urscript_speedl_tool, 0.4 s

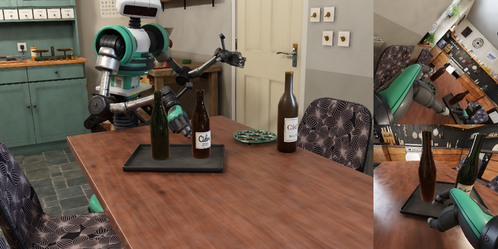R 3 426 1502, 53 80 -28, -25 -17 -95, 36, tips 15 21 124, 23 72 125, 6 72 125, -10 40 66, -21 39 60. L 204 188 1959, -38 13 -91, -92 3 39, 96, tips 15 12 123, 21 -106 124, 4 -106 125, -13 -107 122, -28 -104 102. Camera 1238, -1 25 97, 100 3 0

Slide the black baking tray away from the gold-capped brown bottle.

speedl(in_tool([0.128, -0.014, 0.133, -0.03, -0.02, -0.33]), a=5) # right
rq_move(190) # right
set_thumb([0.000, 0.018, -0.003]) # right
set_index([0.000, -0.009, -0.001]) # right
set_middle([0.000, -0.010, -0.001]) # right
set_ring([0.000, 0.000, -0.003]) # right
set_little([-0.001, 0.000, -0.005]) # right
speedl(in_tool([0.000, 0.000, 0.000, 0.00, 0.00, 0.00]), a=5) # left
rq_move(0) # left
set_thumb([0.000, 0.000, 0.000]) # left
set_index([0.000, 0.000, 0.000]) # left
set_middle([0.000, 0.000, 0.000]) # left
set_ring([0.000, 0.000, 0.000]) # left
set_little([0.000, 0.000, 0.000]) # left
